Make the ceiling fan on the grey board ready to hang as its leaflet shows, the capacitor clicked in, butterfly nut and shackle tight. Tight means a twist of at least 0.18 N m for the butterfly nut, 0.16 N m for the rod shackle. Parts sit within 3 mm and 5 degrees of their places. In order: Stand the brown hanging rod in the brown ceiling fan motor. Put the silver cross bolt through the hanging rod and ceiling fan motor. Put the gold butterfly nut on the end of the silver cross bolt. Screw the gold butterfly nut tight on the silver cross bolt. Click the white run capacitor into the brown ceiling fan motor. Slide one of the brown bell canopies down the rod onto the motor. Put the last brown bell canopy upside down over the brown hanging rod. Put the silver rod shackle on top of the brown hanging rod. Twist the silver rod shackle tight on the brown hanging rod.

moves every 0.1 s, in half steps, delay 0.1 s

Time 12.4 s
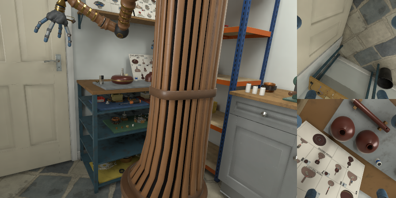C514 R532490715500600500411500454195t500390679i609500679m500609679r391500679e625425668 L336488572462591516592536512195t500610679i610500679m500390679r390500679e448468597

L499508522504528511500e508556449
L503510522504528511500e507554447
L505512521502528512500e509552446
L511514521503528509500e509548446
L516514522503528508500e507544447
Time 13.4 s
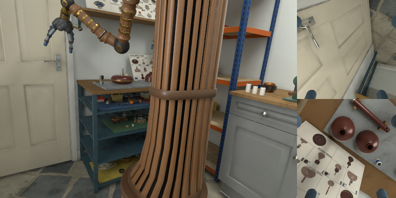C514 R532490715500600500411500454195t500390679i609500679m500609679r391500679e625425668 L341495586460584537579552468195t500610679i610500679m500390679r390500679e453495568

L525516511501522502500e506522460
L524514509501520502500e504520463
L523512507503518501500e504516467
L520512504502516499500e504512473
L518510502502514499500e503510478
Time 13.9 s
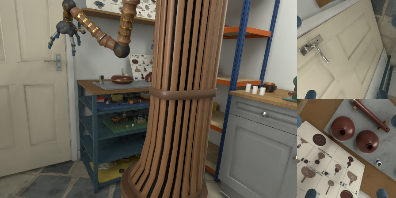C514 R532490715500600500411500454195t500390679i609500679m500609679r391500679e625425668 L348499590467583545570553453195t500610679i610500679m500390679r390500679e455502556

L515508501502510499500e502508482
L513506500502508499500e503506489
L508502499e500502494
L504502499500502500500
L501500497500502500500
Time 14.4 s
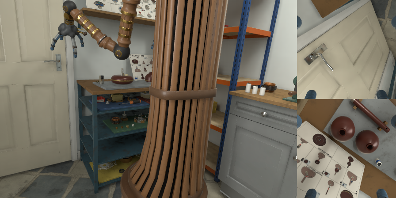C514 R532490715500600500411500454195t500390679i609500679m500609679r391500679e625425668 L353501591471583548566554447195t500610679i610500679m500390679r390500679e456504551

hold
hold
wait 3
L501498496
hold
hold
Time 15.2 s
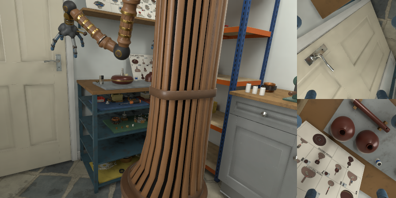C514 R532490715500600500411500454195t500390679i609500679m500609679r391500679e625425668 L353501591472583549565554447195t500610679i610500679m500390679r390500679e456504551

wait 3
L497498499501502502500
L498496501501504502500
L499494503501504502500e493500498
L497494505501506502500e490500495
L497494505501508504500e491500497
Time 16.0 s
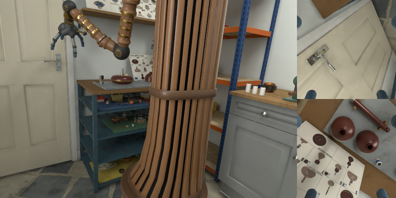C514 R532490715500600500411500454195t500390679i609500679m500609679r391500679e625425668 L353500592472582549563555445195t500610679i610500679m500390679r390500679e455504550

L499492509503508503500e491500497
L496492508501510504500e489500493
L497492509502512506500e487498494
L499492511502512506500e489500491
L499492511501512504500e486500490
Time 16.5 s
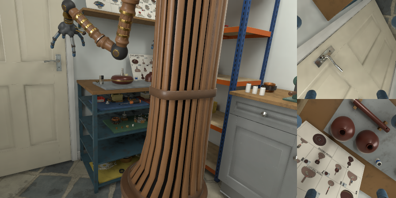C514 R532490715500600500411500454195t500390679i609500679m500609679r391500679e625424668 L352498595473581553556557440195t500610679i610500679m500390679r390500679e453504548

L500492513502514506500e486500490
L502494512502516506500e487502487
L504494513502516506500e485502488
L504494513502516506500e485500486
L506496513502518506500e486500484
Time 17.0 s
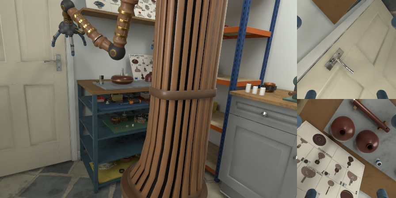C514 R532490715500600500411500454195t500390679i609500679m500609679r391500679e625425668 L352496599477579556544560434195t500610679i610500679m500390679r390500679e449505545

L508496512504518505500e486500484
L509500514503520503500e486502484
L511502513501520504500e485502482
L515504512501520504500e489502480
L516506511503520503500e491502480
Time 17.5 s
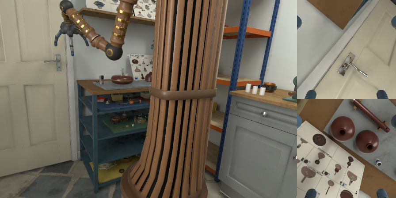C514 R532490715500600500411500454195t500390679i609500679m500609679r391500679e625425668 L355496604484578561529563427195t500610679i610500679m500390679r390500679e445505539

R501498497 L518506511503522503500e491502480
L520508510503522503500e491502480
L524510509503522501500e491502480
L526512508503522501500e493502479
L526514508503520501500e495502479
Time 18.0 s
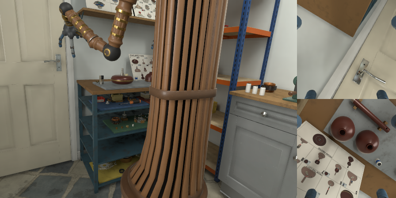C514 R532490715500600500411500454195t500390679i609500679m500609679r391500679e625425668 L361499608494577564512564424195t500610679i610500679m500390679r390500679e443506533

L528516508504520499500e496502480
L532516506504522499500e496502480
L534516506504522499500e497502480
L533516504504520499500e498502482
L533518504505520496500e501502483
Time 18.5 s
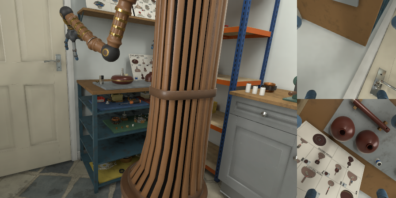C514 R532490715500600500411500454195t500390679i609500679m500609679r391500679e625424668 L369503611507575566496566425195t500610679i610500679m500390679r390500679e443507527

L535518503505518496500e501502483
L535516503505518496500e501502483
L537514502505518496500e501502485
L537514502507518496500e502502487
L537514502507516496500e502502487
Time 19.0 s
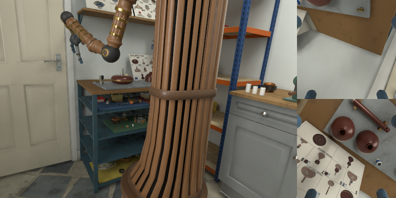C514 R532490715500600500411500454195t500390679i609500679m500609679r391500679e625424668 L379508612521572566485569430195t500610679i610500679m500390679r390500679e444508522

L534514501506516494500e503502489
L534512499504516494500e501502489
L534510499505514496500e503502489
L532510500507512496500e503502491
L530508501506512494500e502500493
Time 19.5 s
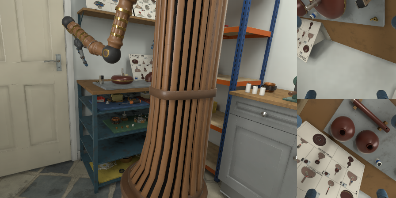C514 R532490715500600500411500454195t500390679i609500679m500609679r391500679e625425668 L390512613534567566478574436195t500610679i610500679m500390679r390500679e447509518

L528506501505510496500e502500493
L525506500505510496500e502500493
L525506500505510496500e500500494
L523504499505508496500e501500496
L518502498505506496500e501500496
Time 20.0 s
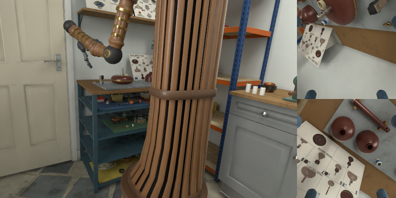C514 R532490715500600500411500454195t500390679i609500679m500609679r391500679e625424668 L397514614543562566475578443195t500610679i610500679m500390679r390500679e449510516

L516502499505506496500e497500497
L513502500503506497500
L512502498
L508500497502502499500
L506500498502502499500
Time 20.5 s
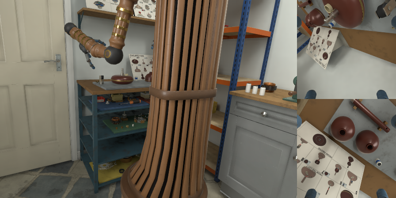C514 R532490715500600500411500454195t500390679i609500679m500609679r391500679e625425668 L402514615548559565474581447195t500610679i610500679m500390679r390500679e450510515

hold
hold
L501498497
hold
L503498501500502500500
L504496507501504502500
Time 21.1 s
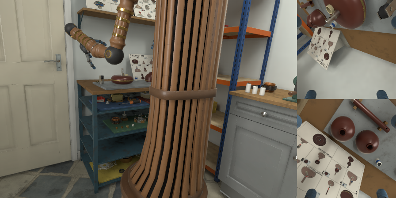C514 R532490715500600500411500454195t500390679i609500679m500609679r391500679e625425668 L403514615549558565474581447195t500610679i610500679m500390679r390500679e451510515

L508492512499508504500
L512490517498510507500e468492498
L514490523497512509500e463490498
L517490526497514511500e459488503
L525488532496518514500e456486506
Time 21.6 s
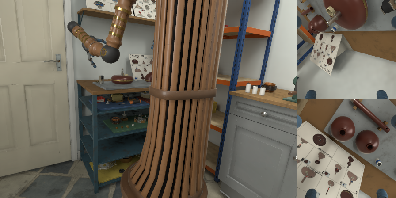C514 R532490715500600500411500454195t500390679i609500679m500609679r391500679e625425668 L406513620551562559464578449195t500610679i610500679m500390679r390500679e445509515

L530488534497520516500e451484510
L533488535498522518500e449482511
L537490536496524518500e446478514
L541490535496524518500e442474517
L547494533496526520500e441472520
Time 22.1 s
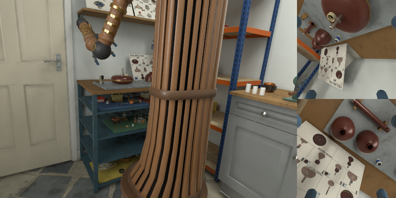C514 R532490715500600500411500454195t500390679i609500679m500609679r391500679e625424668 L415510630551573545442568456195t500610679i610500679m500390679r390500679e432504518

L548496530495528523500e440470522
L549498528495528523500e439466527
L551502525495528523500e441462530
L551506521495528523500e444460534
L549508515493528523500e446458535
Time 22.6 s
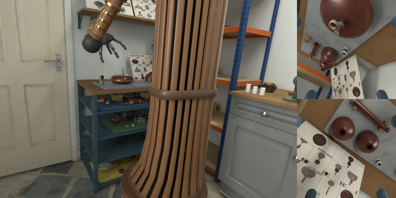C514 R532490715500600500411500454195t500390679i609500679m500609679r391500679e625425668 L428511638543586528419550471195t500610679i610500679m500390679r390500679e416496524

L546512510493528523500e448456539
L542514507495528523500e451456537
L539516502495526523500e456454538
L534516499494524521500e458454539
L528516497494524521500e463454540
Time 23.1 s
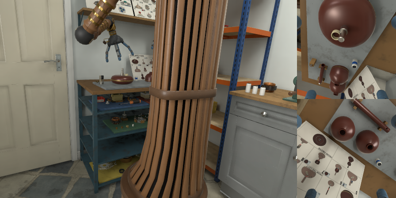C514 R532490715500600500411500454195t500390679i609500679m500609679r391500679e625424668 L440516640527595512404528492195t500610679i610500679m500390679r390500679e402484533

L523516494494524521500e469456540
L519516494496522518500e472458537
L515516493497518516500e475460534
L509514490497516516500e479464532
L507512489496514514500e485468530
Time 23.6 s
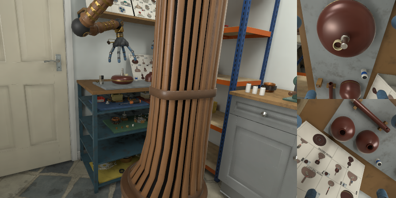C514 R532490715500600500411500454195t500390679i609500679m500609679r391500679e625425668 L445521639511599504401510511195t500610679i610500679m500390679r390500679e394472543

L506510492496512512500e488470527
L504506492497510509500e491474524
L502506493498508507500
L500504494499506504500
L499500496499504504500e496488512
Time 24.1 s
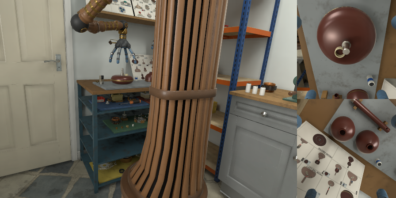C514 R532490715500600500411500454195t500390679i609500679m500609679r391500679e625424668 L446524638501600500402501521195t500610679i610500679m500390679r390500679e391465549

Le495490510
hold
L501500496
hold
Rt500502500i499500500m500499500r501500500
Rt500507500i493500500m500493500r507500500 L499512498
Rt500512500i488500500m500488500r512500500 L501528496
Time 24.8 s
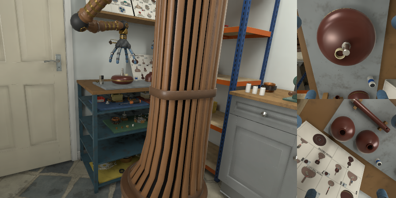C514 R532490715500600500411500454195t500391679i609500679m500609679r391500679e625425668 L446524637500600500402500522195t500610679i610500679m500390679r390500679e390464550

Rt500511500i489500500m500489500r511500500 L503546495
Rt500508500i489500500m500489500r511500500 L501556497
Rt500505500i489500500m500489500r511500500 L501564497502500499500
Rt500504500i489500500m500489500r511500500 L499566496
Rt500506500i489500500m500489500r511500500 L496560495
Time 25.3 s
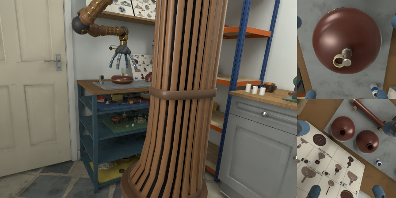C514 R532490715500600500411500454166t500406679i592500679m500592679r408500679e625425668 L446537637500600500403500522195t500610679i610500679m500390679r390500679e393469547

Rt500507500i489500500m500489500r511500500 L497552497
Rt500508500i489500500m500489500r511500500 L499544498
Rt500509500i489500500m500489500r511500500 L500536500
Rt500509500i489500500m500489500r511500500 L502532499
Rt500509500i488500500m500488500r512500500 L502532499
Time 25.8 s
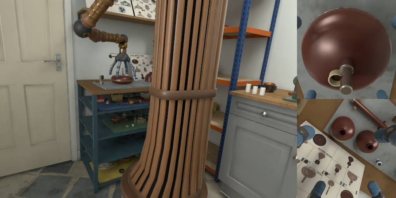C514 R532490715500600500411500454138t500417679i575500679m500575679r425500679e625425668 L446551637500600500402500522195t500610679i610500679m500390679r390500679e396474545

Rt500509500i488500500m500488500r512500500 L499528498
Rt500509500i488500500m500488500r512500500 L499522498
Rt500510500i488500500m500488500r512500500 L499512498
Rt500512500i487500500m500487500r513500500 L499504498
Rt500512500i487500500m500487500r513500500
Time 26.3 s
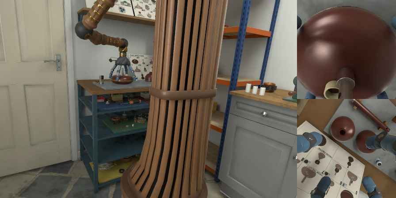C514 R532490715500600500411500454106t500432679i557500679m500557679r443500679e625425668 L446559638500600500402500522195t500610679i610500679m500390679r390500679e398476545

Rt500512500i487500500m500487500r513500500
Rt500513499i487500499m500487499r513500499
Rt500513499i494500499m500494499r506500499
R499496496t500513500i495500500m500495500r505500500
R498496494t500512500
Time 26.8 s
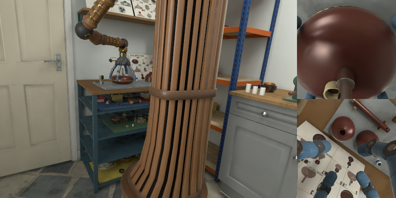C514 R532490715500600500411500454067t500452679i539500679m500539679r461500679e625425668 L446559638500600500402500522195t500610679i610500679m500390679r390500679e398476545

Rt500504498i490500497m500490497r510500497
Rt500501500i499500500m500499500r501500500
R501498496t500503499i496500498m500496498r504500498
Rt500512497i487500495m500487495r513500495
Rt500499501i503500501m500503501r497500501 Lt500495500i495500500m500505500r505500500
